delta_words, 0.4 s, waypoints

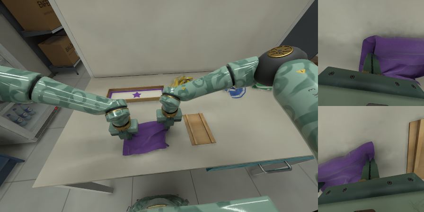R 44 493 291, -1 100 0, 100 1 10, 2. L -145 495 231, 0 100 0, 99 0 10, 2. Base. Head -6 49. Camera 1310, 0 75 66, 100 0 0

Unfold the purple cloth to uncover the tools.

R left 1 up 13 away 1 open 3 L up 17 away 4 cw 1 open 3 B500500500
